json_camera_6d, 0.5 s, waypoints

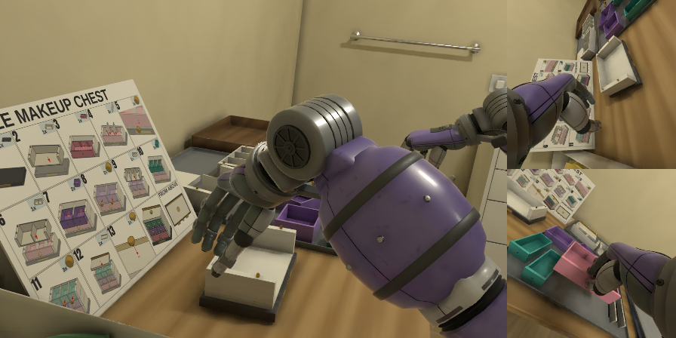R 314 24 1025, -29 85 43, -90 -40 18, 0, tips 15 40 123, 23 53 125, 7 53 126, -10 43 56. L -42 105 616, -50 84 22, 15 33 -93, 36, tips 15 -21 124, 21 -73 125, 4 -72 125, -13 -72 121. Base. Camera 426, 9 -94 -32
{"right": {"position": [0.314, 0.024, 1.025], "rotation": [-0.324, 0.338, -0.883, -0.901, -0.396, 0.179], "gripper": 0.000, "thumb": [0.015, 0.040, 0.123], "index": [0.023, 0.053, 0.125], "middle": [0.007, 0.053, 0.126], "ring": [-0.010, 0.043, 0.056]}, "left": {"position": [-0.042, 0.105, 0.616], "rotation": [0.854, 0.434, 0.287, 0.146, 0.329, -0.933], "gripper": 0.036, "thumb": [0.015, -0.021, 0.124], "index": [0.021, -0.073, 0.125], "middle": [0.004, -0.072, 0.125], "ring": [-0.013, -0.072, 0.121]}, "base": [0.000, 0.000, 0.000]}

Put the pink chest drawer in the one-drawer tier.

{"right": {"position": [0.246, 0.031, 0.984], "rotation": [-0.261, 0.346, -0.901, -0.917, -0.382, 0.119], "gripper": 0.000, "thumb": [0.021, 0.074, 0.105], "index": [0.019, 0.034, 0.115], "middle": [0.004, 0.033, 0.113], "ring": [-0.010, 0.042, 0.056]}, "left": {"position": [-0.042, 0.105, 0.616], "rotation": [0.854, 0.434, 0.287, 0.146, 0.329, -0.933], "gripper": 0.036, "thumb": [0.015, -0.021, 0.124], "index": [0.021, -0.073, 0.125], "middle": [0.004, -0.072, 0.125], "ring": [-0.013, -0.072, 0.121]}, "base": [0.000, 0.000, 0.000]}
